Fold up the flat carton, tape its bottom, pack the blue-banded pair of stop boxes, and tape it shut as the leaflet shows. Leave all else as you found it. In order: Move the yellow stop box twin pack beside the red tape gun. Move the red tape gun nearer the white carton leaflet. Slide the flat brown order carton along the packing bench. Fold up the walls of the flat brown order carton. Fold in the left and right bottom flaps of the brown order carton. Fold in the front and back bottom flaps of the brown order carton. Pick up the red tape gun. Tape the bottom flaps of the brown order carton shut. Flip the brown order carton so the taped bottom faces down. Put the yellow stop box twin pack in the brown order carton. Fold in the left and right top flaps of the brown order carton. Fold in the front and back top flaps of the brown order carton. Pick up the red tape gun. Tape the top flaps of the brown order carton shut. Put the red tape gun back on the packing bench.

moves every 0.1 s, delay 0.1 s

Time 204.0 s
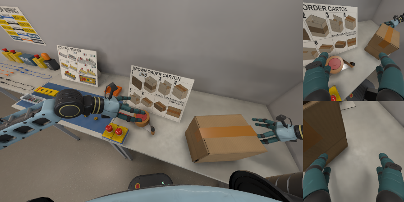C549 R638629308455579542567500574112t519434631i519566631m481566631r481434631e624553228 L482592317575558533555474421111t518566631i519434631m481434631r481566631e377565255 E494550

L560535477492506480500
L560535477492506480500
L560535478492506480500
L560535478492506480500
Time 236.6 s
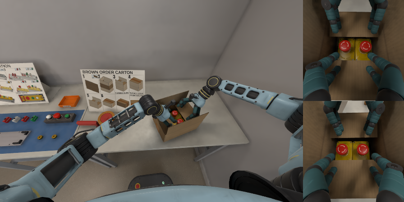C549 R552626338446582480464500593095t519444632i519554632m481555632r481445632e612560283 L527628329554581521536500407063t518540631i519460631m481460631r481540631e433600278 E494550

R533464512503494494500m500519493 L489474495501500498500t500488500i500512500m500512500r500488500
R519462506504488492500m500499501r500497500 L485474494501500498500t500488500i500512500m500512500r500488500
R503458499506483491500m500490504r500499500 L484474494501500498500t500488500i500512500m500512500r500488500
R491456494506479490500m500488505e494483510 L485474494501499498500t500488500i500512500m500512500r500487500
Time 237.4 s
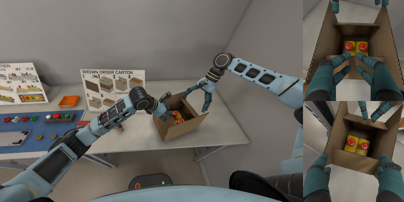C549 R558603339468592477437498578112t519434631i519566631m481566631r481434631e612551284 L520611327557579525540500408009t518512631i519486631m481486631r481514631e427597280 E494550

R489488484509477495500 L497474507501491498500t500491496i500513494m500513494r500487494
R490492482510477496500 L497476510501491498500t500497499i500505498m500504498r500495498
R490496481510477496500 L497480513501491498500t500494498i500510496m500510497r500490496
R490498481510477497500 L497483517501492498500i500508497m500507497r500492497
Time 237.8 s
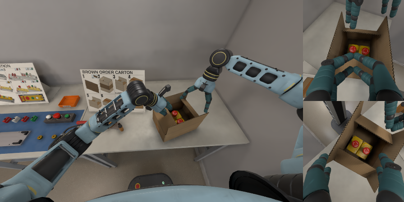C549 R555600334479596480419495559112t519434631i519566631m481566631r481434631e612550284 L519603330556577531548500412000t518507629i519493629m481492628r481507629e427596281 E494550

R491500481510477497500 L496486520501492499500t500503502i500496503m500497503r500504503
R491501481510477498500 L496490523501493499500i500495503
R491502481510477498500 L496492525501493499500i500496502r500504502
R491502480510478497500 L496494527501494499500
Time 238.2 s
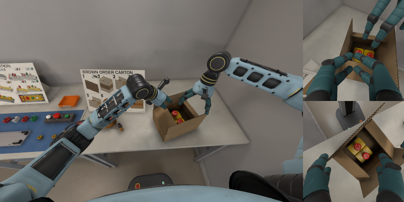C549 R553600329487598487407492536112t519434631i519566631m481566631r481434631e614549282 L518599337554576536556500417002t518509631i519491631m481491631r481509631e429593284 E494550

R491501480510478497500 L495495528501494499500
R491501480510477497500e505498493 L495496528501494499500
R491501480510477498500e505497492 L496495528501494499500
R491502480511477498500 L496495528502494499500
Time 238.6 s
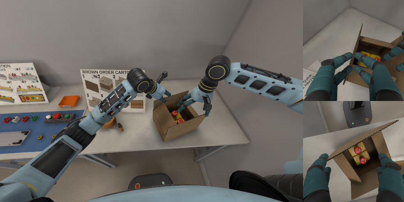C549 R550601323492600496401492510112t519434631i519566631m481566631r481434631e615550279 L517598346552576540561500421003t518510631i519490631m481490631r481510631e432591286 E494550

R492502480511477498500 L495496527501494499500
R492502481511477497500 L496496527502494499500
R492502481510477497500 L496500523501494499500
R491502480510477497500 L496507517
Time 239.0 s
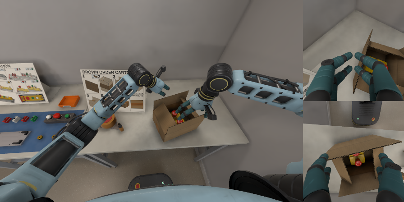C549 R548602317494600507401496484112t519434631i519566631m481566631r481434631e617549276 L516597356550575544566500425004t518510631i519490631m481490631r481510631e434588288 E494550

R492501483508481498500 L497510510501497499500
L498508504e498500500
hold
hold
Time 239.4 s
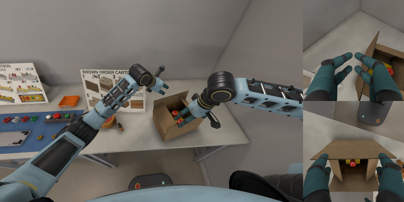C549 R546602313495599514406500465112t519434631i519566631m481566631r481434631e618549274 L516599360549574546568500427004t518510631i519490631m481490631r481510631e435588288 E494550

hold
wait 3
R498499498 L498499499
R497499498 L496499499
hold
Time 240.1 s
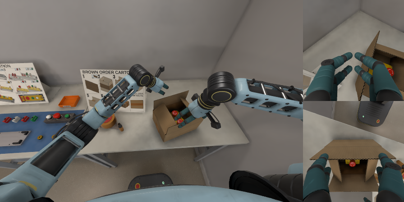C549 R546602313495599514407500464112t519434631i519566631m481566631r481434631e618550274 L516600360549574546568500427004t518510631i519490631m481490631r481510631e434588289 E494550

hold
hold
hold
R499514499499500499500 L499504498
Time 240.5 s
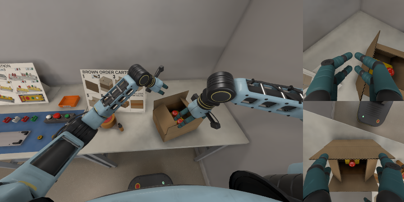C549 R545602313495599514407500464112t519434631i519566631m481566631r481434631e618549274 L515599360549574546568500427004t518510631i519490631m481490631r481510631e434588288 E494550

R499528500498500499500 L499508499
R498539501496500498500 L499512499
R498542502495500498500 L499513500
R498541501495500498500 L499513500
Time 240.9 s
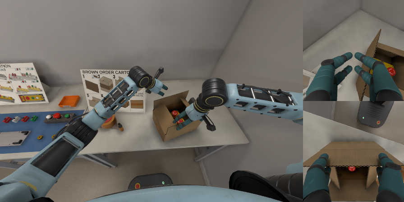C549 R545613313496599510407500464112t519434631i519566631m481566631r481434631e617552277 L515603360549574546568500427004t518510631i519490631m481490631r481510631e434589288 E494550

R499538500496500498500e493507511 L498513499
R499535499e494506509 L498512499
R499530499e496507506 L499512497
R500521499m500499501 L503509490
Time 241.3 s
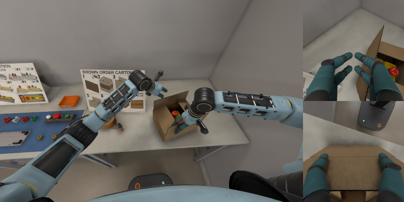C549 R545623314498600507407500464112t519434631i519566631m481567630r481433631e615554279 L515606360549574546568500427004t518510631i519490631m481490631r481510631e433590287 E494550

R500512499 L507505481500501500500
Rm500499501 L510501473500504500500
L511500470500507500500
L512501469500509500500r500502501
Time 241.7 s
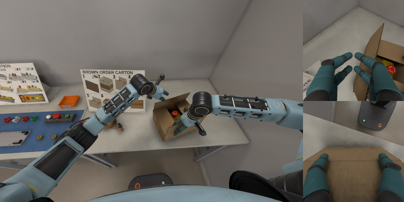C549 R545627313498600507407500464112t519434631i519566631m481566631r481434631e615556280 L517608355550574545567500426004t518510631i519490631m481490631r481508630e433593285 E494550

L512504469500510500500r500504501
L511510470500512500500r500506502
Rm500498501 L510516472500513500500r500507502
L508522477500514500500r500508502
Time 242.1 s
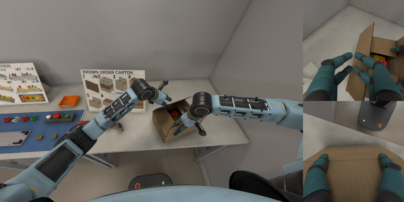C549 R545627313498600507407500464112t519434631i519566631m481567631r481434631e615556280 L521610346555574539558500419004t518510631i519490631m481490631r481506630e432595283 E494550

Rm500497501 L506527482500514500500r500508502
L503530489500515500500r500507502
L500532495500515500500r500507502
Rm500497501 L498528502500512500500
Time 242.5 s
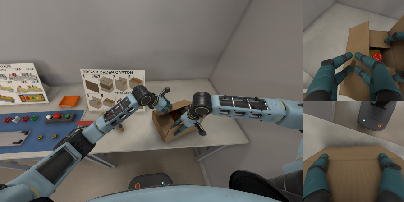C549 R545627314498600507407500464112t519434631i519566631m481567631r481434631e615556280 L523617341560574530545500411004t518510631i519490631m481490631r481509630e431598281 E494550

R502498501500500500500m500497501 L496523507500508500500
R515485505503500501500 L496515507r500505502
R529469509506500502500m500496501 Lr500501501
R531454510511500504500m500499500 Lr500498501
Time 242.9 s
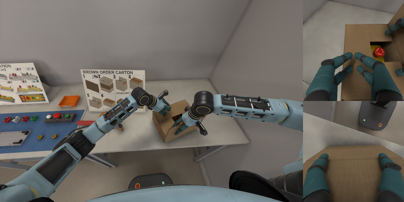C549 R547625315497600508407500464112t519434631i519566631m481565632r481434631e616556279 L522623342563574524536500407004t518510631i519490631m481490631r481517632e430598281 E494550

R523448510515500506500m500501500 Lr500496501
R508458516515500506500m500502499 Lr500494500
R497474522513500505500 Lr500494500
R490492528511500504500 Lr500493500
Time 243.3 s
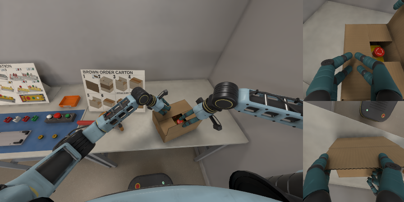C549 R554611319491597523407500464112t519434631i519566631m481565631r481434631e622552267 L522623343563574524536500407004t518510631i519490631m481490631r481516632e430598282 E494550

R488503531509500503500m500501500 Lr500492499
R488513530
R489519527 Lr500497500
R491526521 Lr500498500
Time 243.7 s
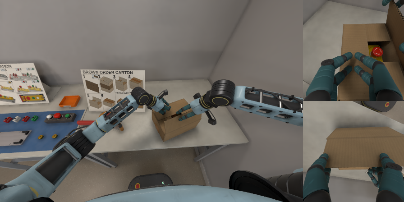C549 R551611328488594531407500463112t519434631i519568630m481566631r481434631e621552269 L522623343563574525536500407004t518510631i519490631m481489631r481509631e430598281 E494550

R494530515i500496501
R497534507
R499533501t500501500i500494502 L498504502499499501500e498498502
R502519495 L496489504499493501500m500501500
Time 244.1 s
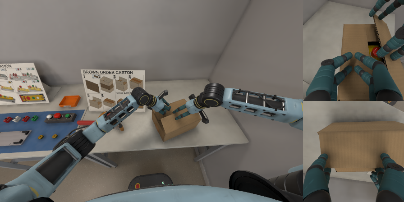C549 R549619333488594532407501463112t518433631i519569629m481566631r481435631e619555274 L522623343563574525536500407004t518510631i519490631m481490631r481510631e431598281 E494550

R504501490i500493503r500499500 L492471505500488501500r500498499
R504481490499501500500i500493503 L484454497501488500500
R503472489498501499500 L474446488501491500500t500505500i500495500m500495500r500503499
R503469488496500498500e503489496 L463447482t500517500i500483500m500483500r500518500
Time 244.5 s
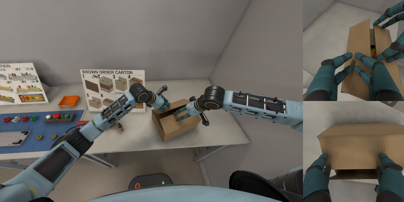C549 R550619330488594531407500464112t518434631i519565631m481567631r481434631e619555272 L519614343560574531546500411004t518510631i519490631m481490631r481508631e428596281 E494550

R503469488495501497500t500506500i500495500m500493500r500506500e502489498 L455452480500496499500t500528500i500472500m500471500r500530500
R503471489494502497500t500512500i500491499m500487500r500512500e500490501 L447459481500496499500t500535500i500464500m500464500r500538501
R503474491494503498500t500512500i500491499 L442465482500495499500t500532499i500466499m500466499r500535499
R502477493495505498500t500511500i500491499m500489500r500511500 L438469483501494499500t500521499i500476499r500524499
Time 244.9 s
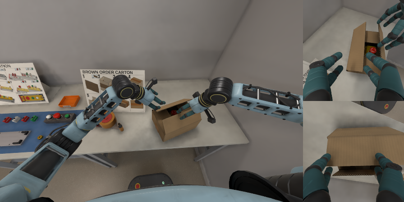C549 R551609327490596527406500465098t518443631i519557632m481559631r481441632e620552270 L505599337559573534550500414065t518542632i519461632m481461632r481539632e419594280 E494550

R502480495496507499500t500511500i500490500m500489500r500511500 L437470483501493499500
R501483498498509499500t500511500i500490500m500488500r500511500 L436471483501493499500
R501486501499510499500t500511500i500489500m500489500r500511500 L436471484501493499500
R500487503499511499500t500511500i500490500m500489500r500511500 L436471484500494499500
